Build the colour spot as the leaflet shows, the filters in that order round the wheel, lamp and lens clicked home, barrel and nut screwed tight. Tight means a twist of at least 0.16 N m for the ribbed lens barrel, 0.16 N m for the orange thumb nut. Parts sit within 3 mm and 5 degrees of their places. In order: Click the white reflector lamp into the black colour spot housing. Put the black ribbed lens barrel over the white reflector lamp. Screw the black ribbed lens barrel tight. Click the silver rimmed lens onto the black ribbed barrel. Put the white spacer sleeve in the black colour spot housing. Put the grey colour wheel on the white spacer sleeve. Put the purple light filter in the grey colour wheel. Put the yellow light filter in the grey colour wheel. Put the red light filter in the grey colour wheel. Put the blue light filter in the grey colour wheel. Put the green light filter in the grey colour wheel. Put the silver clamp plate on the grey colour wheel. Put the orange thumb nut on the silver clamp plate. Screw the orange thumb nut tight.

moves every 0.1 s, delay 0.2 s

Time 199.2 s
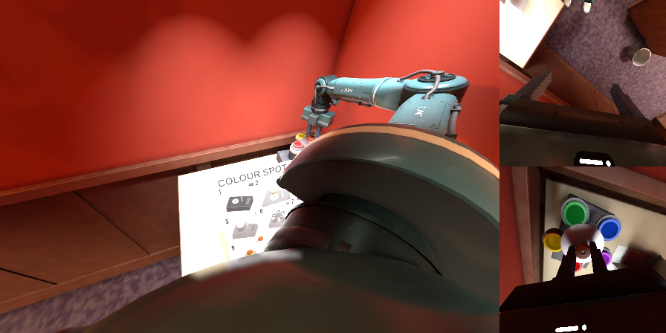C544 R568600399500600500565500424026e590530329 L399521260500600500436500423110e396494190 E450544

hold
hold
R498500500500502500500
R498500500501518500500
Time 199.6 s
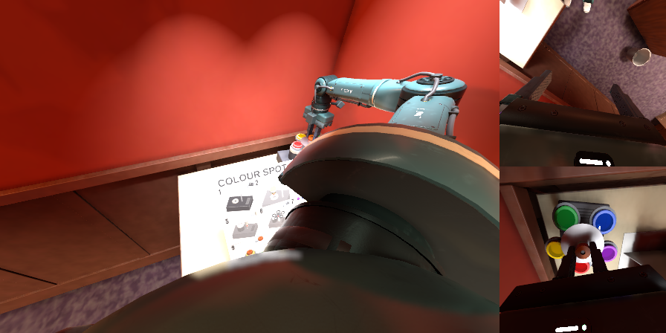C544 R568600399500600500546500411026e590531329 L399521260500600500436500423110e396494190 E450544

R498500500501531500500
R498500500501523500500
hold
hold
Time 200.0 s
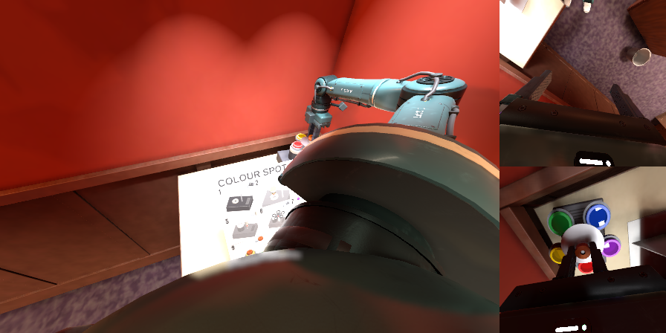C544 R568600399500600500519500402026e590531329 L399521260500600500436500423110e396493190 E450544

hold
R498500501500516500500
R498500501501530500500
R498500501501522500500
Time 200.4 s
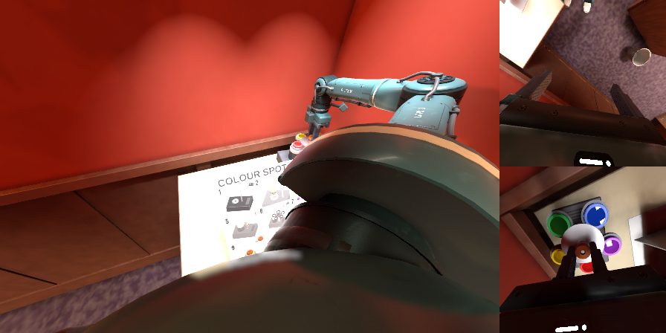C544 R568600399500600500513500401026e590531329 L399521260500600500436500423110e396493190 E450544

hold
R500500501
hold
R500500501500503500500
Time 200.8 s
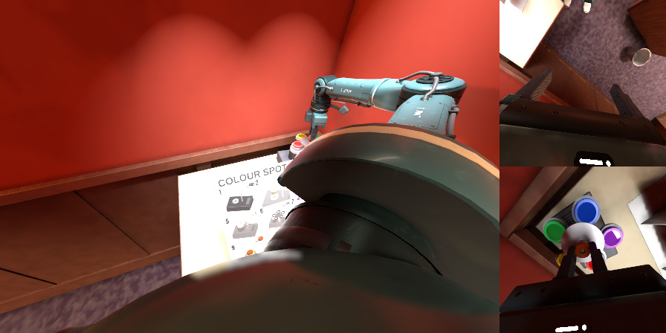C544 R568600399500600500487500401026e590530329 L399521260500600500436500423110e396494190 E450544

R500500501501519500500
R500500501501532500500
R500500501501524500500
hold
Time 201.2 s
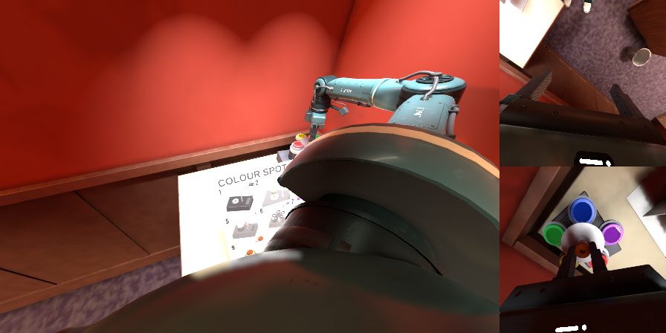C544 R568600399500600500468500405025e590530329 L399521260500600500436500423110e396493190 E450544

hold
hold
R500500501500501500515
R500500501500501500512
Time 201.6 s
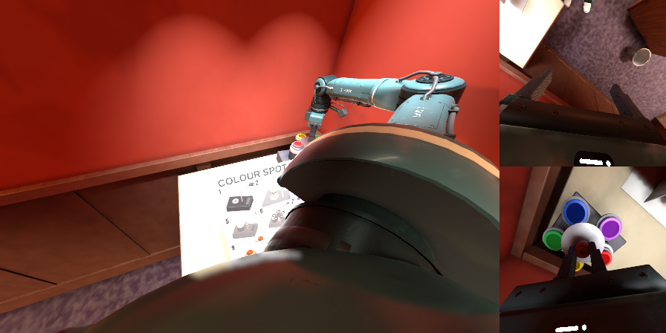C544 R568600399500600500456500410024e590530329 L399521260500600500436500423110e396494190 E450544

R500500500
hold
R500492499
R500477500
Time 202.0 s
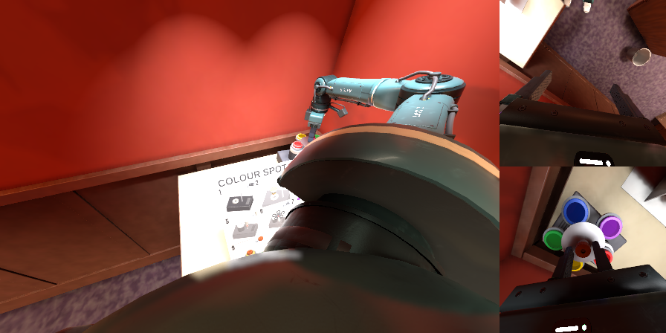C544 R568600400500600500455500411036e590530329 L399521260500600500436500423110e396493190 E450544

R500462501500500500540
R500452501500500500540
R500457500500500500540
R500474500500501500532
